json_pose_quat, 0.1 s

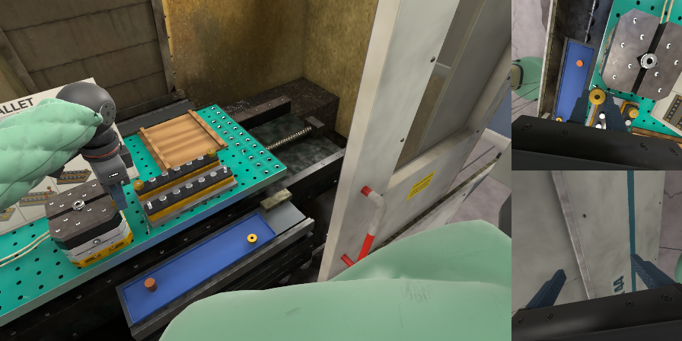R 240 -275 725, 81 8 -58, -57 -10 -81, 110. L 642 437 1100, -2 10 -99, 99 14 -1, 26. Base. Camera 135 370 1568, 64 -32 -70, -49 -87 -4
{"right": {"position": [0.240, -0.275, 0.725], "rotation": [0.333, -0.671, 0.583, -0.315], "gripper": 0.110}, "left": {"position": [0.642, 0.437, 1.100], "rotation": [0.042, -0.656, -0.753, -0.031], "gripper": 0.026}, "base": [0.000, 0.000, 0.000]}

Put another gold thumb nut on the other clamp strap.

{"right": {"position": [0.240, -0.274, 0.725], "rotation": [0.334, -0.671, 0.583, -0.314]}, "left": {"position": [0.672, 0.406, 1.078], "rotation": [0.044, -0.560, -0.827, -0.029], "gripper": 0.000}, "base": [0.000, 0.000, 0.001]}
